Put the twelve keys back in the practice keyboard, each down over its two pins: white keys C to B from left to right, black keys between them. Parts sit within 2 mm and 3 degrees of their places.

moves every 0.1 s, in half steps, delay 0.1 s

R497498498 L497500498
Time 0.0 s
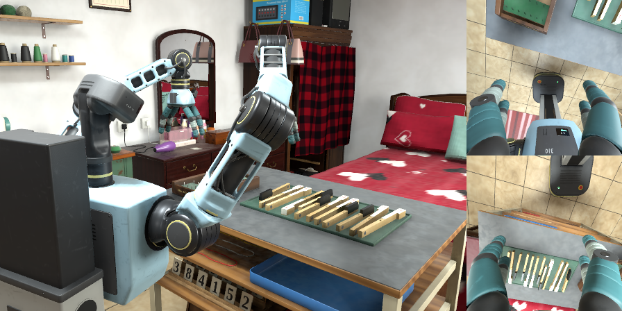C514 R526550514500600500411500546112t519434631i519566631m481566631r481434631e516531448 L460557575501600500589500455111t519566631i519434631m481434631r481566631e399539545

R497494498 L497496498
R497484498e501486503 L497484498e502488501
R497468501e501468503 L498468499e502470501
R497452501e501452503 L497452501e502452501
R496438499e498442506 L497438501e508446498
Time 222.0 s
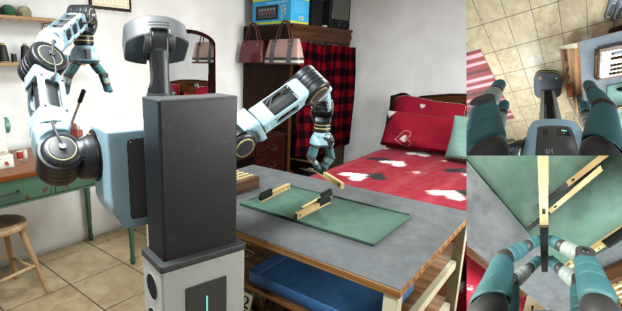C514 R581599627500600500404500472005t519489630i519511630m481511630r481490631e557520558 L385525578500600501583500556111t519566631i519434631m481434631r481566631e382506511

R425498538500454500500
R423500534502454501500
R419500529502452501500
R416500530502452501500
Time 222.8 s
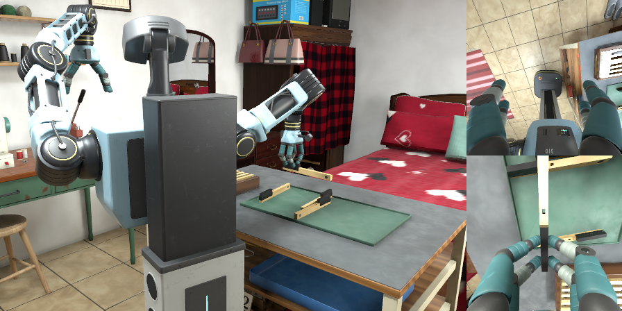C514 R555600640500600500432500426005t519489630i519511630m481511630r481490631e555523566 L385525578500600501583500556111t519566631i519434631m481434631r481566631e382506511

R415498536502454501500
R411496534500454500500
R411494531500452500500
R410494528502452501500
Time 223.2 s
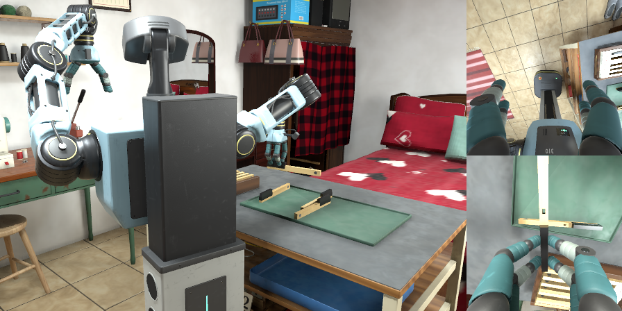C514 R540600646500600500454500411005t519489630i519511630m481511630r481490631e553527572 L385525578500600501583500556111t519566631i519434631m481434631r481566631e382506511

R413496525502452501500
R414498523501452503500
R416500523502452501500
R416502520502452501500
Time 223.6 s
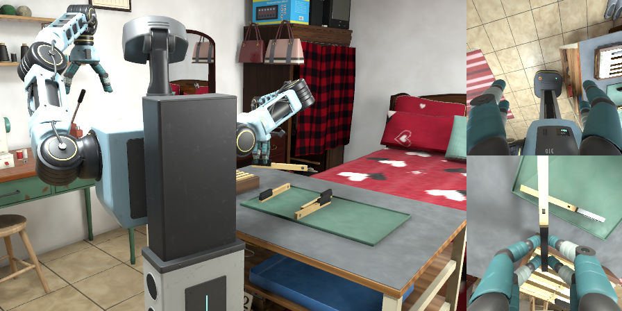C514 R528599650500600500477500403005t519489630i519511630m481511630r481490631e551530577 L385525578500600501583500556111t519566631i519434631m481434631r481566631e382506511

R417500515502454501500
R416500510500454500500
R416498505500452500500
R415500500500452500500
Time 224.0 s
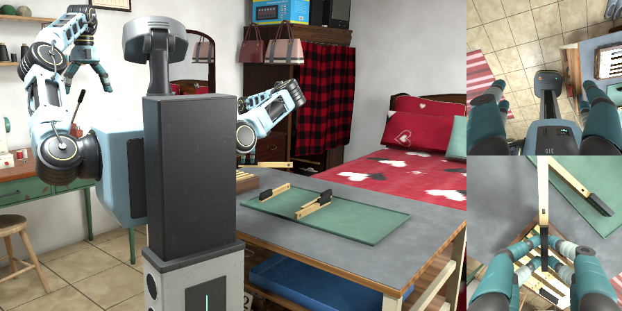C514 R512600653500600499507499400005t519489630i519511630m481511630r481490631e543530585 L385525578500600501583500556111t519566631i519434631m481434631r481566631e382506511

R414500494501452503500
R413500489501452503500
R411500485501452503500
R410498482502452501500
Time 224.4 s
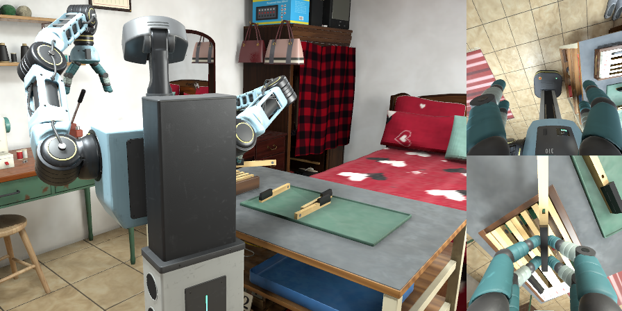C514 R500600653500600499531499405005t519489630i519511630m481511630r481490631e539528588 L385525578500600501583500556111t519566631i519434631m481434631r481566631e382506511

R405500479502452501500
R401502475500452500500
R402502473500456500500
R409504474500462500500
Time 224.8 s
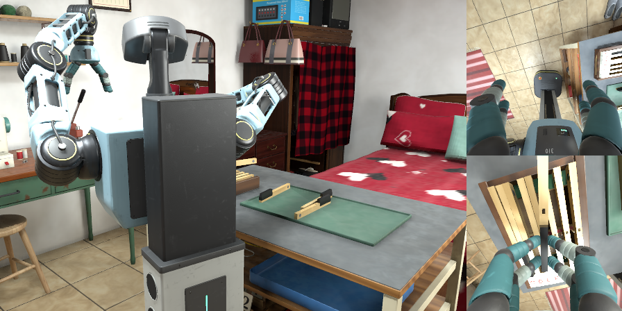C514 R484601650500600499556499417005t519489630i519511630m481511630r481490631e531526591 L385525578500600501583500556111t519566631i519434631m481434631r481566631e382506511

R425510475501470503500
R442518479501478503500
R459524482502486501500
R474524485502492501500
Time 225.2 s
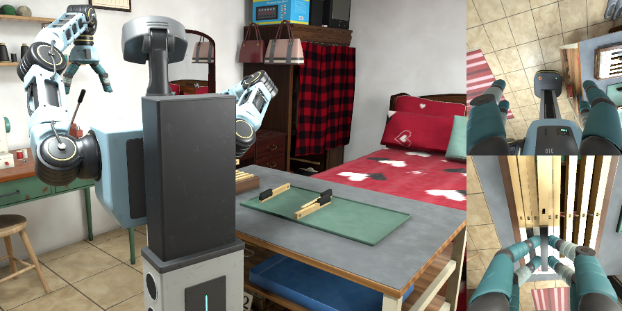C514 R472603646500600499569499428005t519489630i519511630m481511630r481490631e524524593 L385525578500600501583500556111t519566631i519434631m481434631r481566631e382506511

R486516488
R493508493500498500500
hold
R499498497
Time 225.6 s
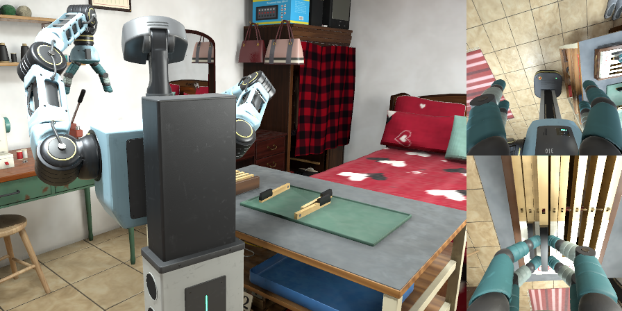C514 R470606645500600499571500429005t519489630i519511630m481511630r481490631e522525594 L385525578500600501583500556111t519566631i519434631m481434631r481566631e382506511

hold
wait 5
R501500496503500499500
R502500494
R503500492
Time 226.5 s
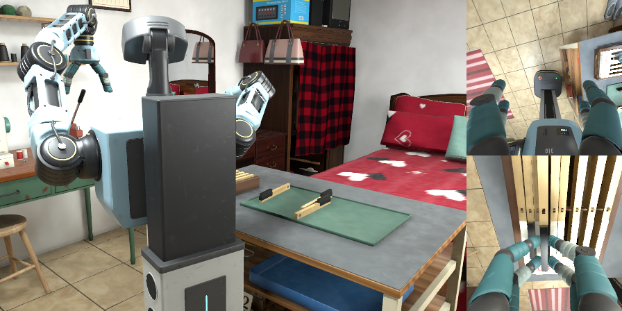C514 R470606645500600500571500429005t519489630i519511630m481511630r481490631e522525594 L385525578500600500583500556111t519566631i519434631m481434631r481566631e382506511

hold
R503500495
R502500497500502500500
R503502495
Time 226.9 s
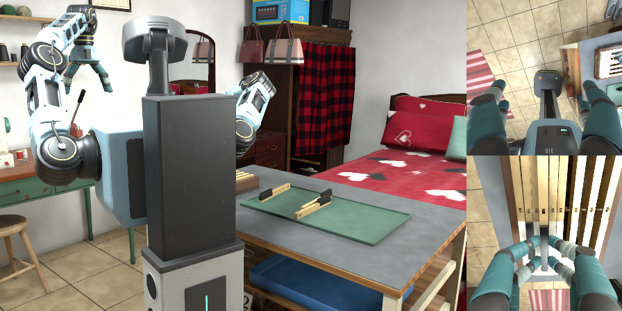C514 R470607644500600500571500429005t519489630i519511630m481511630r481490631e522525594 L385525578500600501583500556111t519566631i519434631m481434631r481566631e382506511

Ri500483492m500482491
R502500494
R501500496
hold
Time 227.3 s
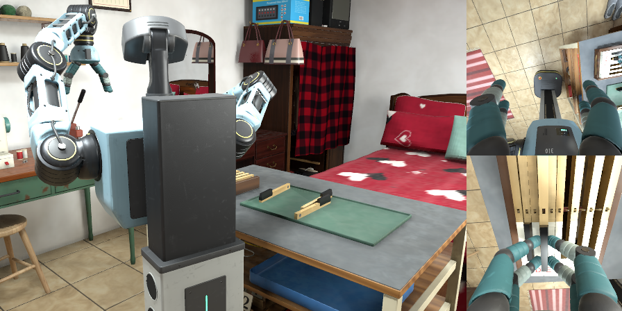C514 R471607644500600500570500429005t519490630i519511630m481511630r481490631e523525594 L385525578500600500583500556111t519566631i519434631m481434631r481566631e382506511

hold
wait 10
R497498498
hold
R498498499
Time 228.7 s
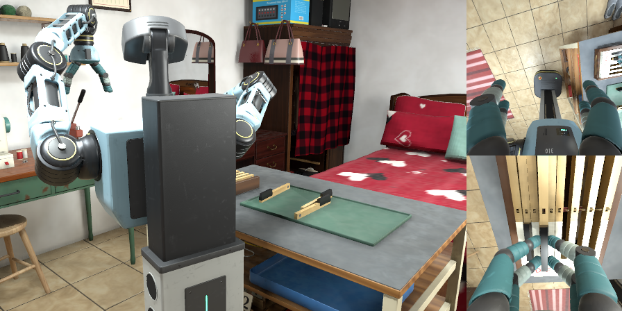C514 R471607644500600500570500429005t519490630i519511630m481511630r481490631e523525594 L385525578500600500583500556111t519566631i519434631m481434631r481566631e382506511

hold
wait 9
R499498497501498498500
R499500497
R498500496
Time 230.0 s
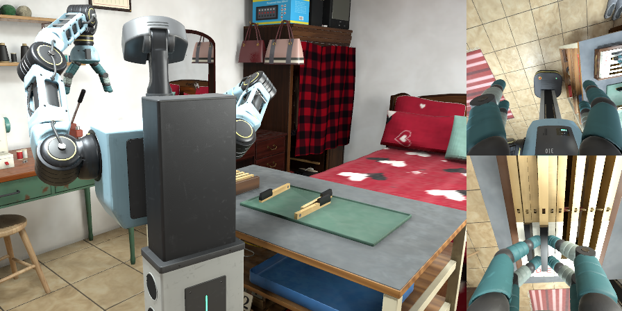C514 R471607644500600500571500429005t519490630i519511630m481511630r481490631e522525594 L385525578500600500583500556111t519566631i519434631m481434631r481566631e382506511

R498502496
R498502496
R499502497
R499504497
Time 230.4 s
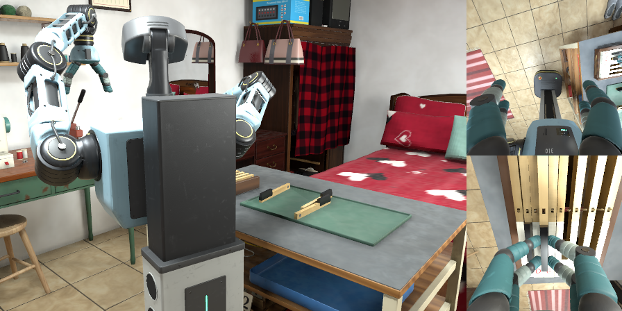C514 R470608644500600500571500429005t519490630i519511630m481511630r481490631e522525594 L385525578500600500583500556111t519566631i519434631m481434631r481566631e382506511

R499504497
R501506496
R501506496
R501506496
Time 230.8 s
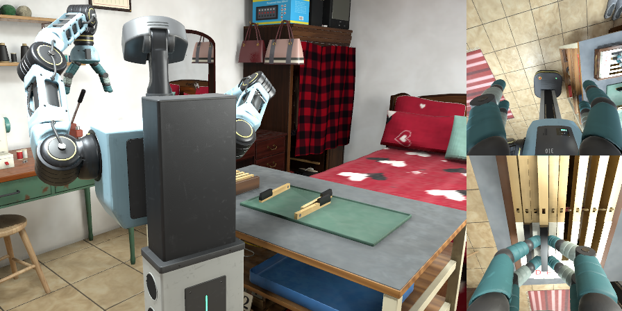C514 R470609644500600500571500429005t519490630i519511630m481511630r481490631e522525595 L385525578500600500583500556111t519566631i519434631m481434631r481566631e382506511

R499508497
R501508498503500499500
R501508498
R502508497
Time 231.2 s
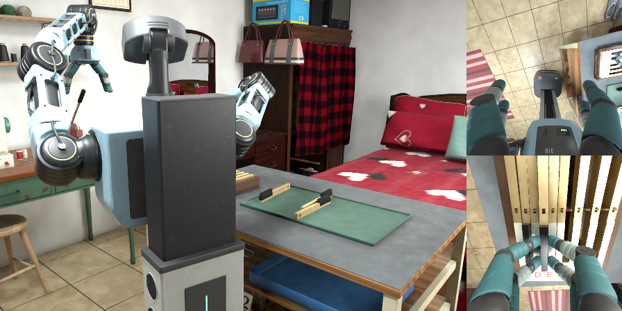C514 R470611644500600500571500429005t519490630i519511630m481511630r481490631e522526595 L385525578500600500583500556111t519566631i519434631m481434631r481566631e382506511

R501506496501500498500
R501504496
R499504497
hold
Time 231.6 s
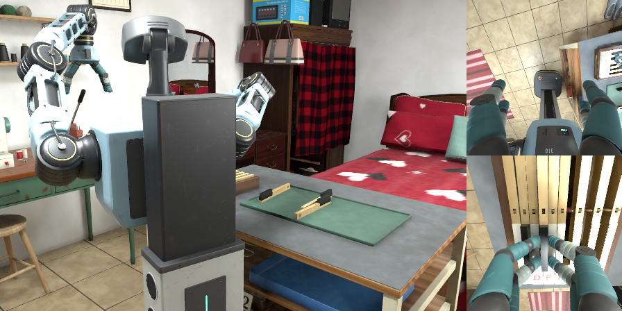C514 R470612644501600501571500430005t519489630i519511630m481511630r481490631e521526595 L385525578500600500583500556111t519566631i519434631m481434631r481566631e382506511

R499502497
hold
hold
R499498497
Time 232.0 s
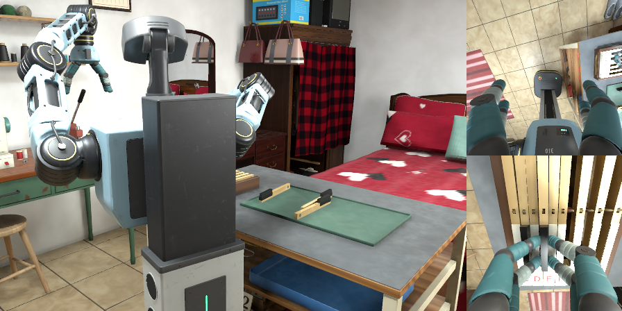C514 R470613644501600501571500430005t519490630i519511630m481511630r481490631e521526595 L385525578500600500583500556111t519566631i519434631m481434631r481566631e382506511

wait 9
R501500496
hold
hold
hold
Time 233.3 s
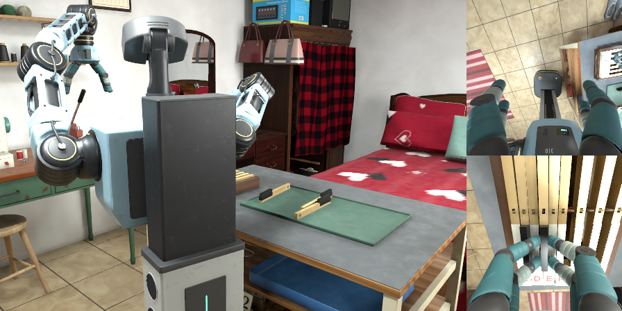C514 R470613644501600501571500430005t519490630i519511630m481511630r481490631e521526595 L385525578500600500583500556111t519566631i519434631m481434631r481566631e382506511

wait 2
Rt500506498i500491497m500490496r500509496
Rt500501500i500501500m500500499r500501500
Rt500498500i500502500m500502500r500498500
hold
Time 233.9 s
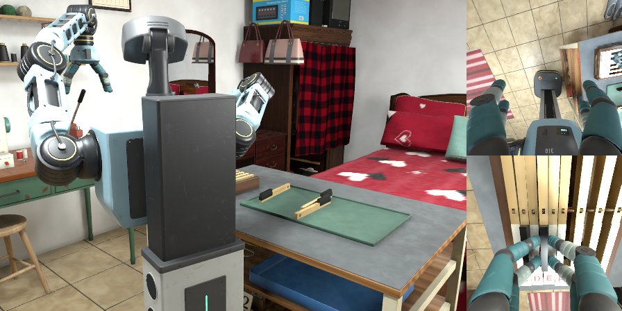C514 R470613644501600501571500430006t519489631i519512631m481512630r481489631e521526595 L385525578500600500583500556111t519566631i519434631m481434631r481566631e382506511

hold
hold
hold
R498498499
R498494499t500498500i500503500m500502500r500498500
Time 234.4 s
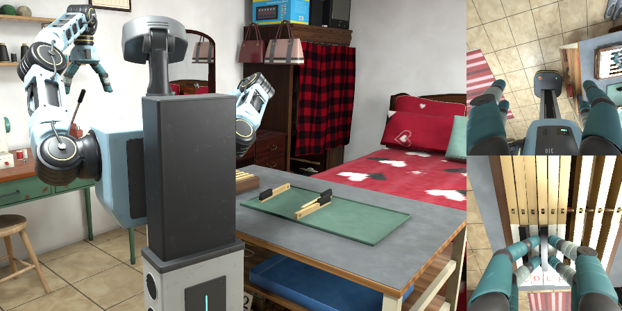C514 R470613644501600501571500429010t519487631i519513631m481513631r481487631e521526595 L385525578500600501583500556111t519566631i519434631m481434631r481566631e382506511

R499490497t500497500r500497500
R499486497t500498500
R499484497499500502500m500500499r500499500
R499480497i500499500m500499500
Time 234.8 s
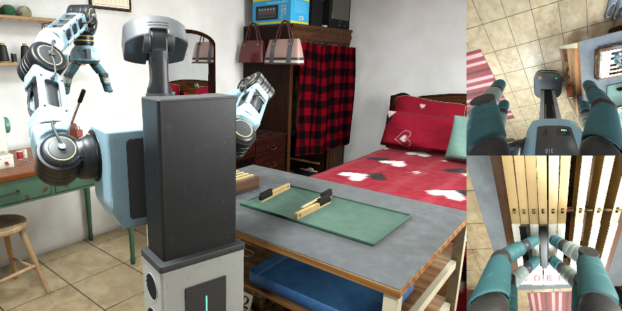C514 R470612644501600501571500429014t519485631i519516631m481515630r481485631e521526595 L385525578500600500583500556111t519566631i519434631m481434631r481566631e382506511

R501478498i500500501m500501500r500499500
R501478498t500499500i500501500m500501501
R501482498i500501500m500502501
hold
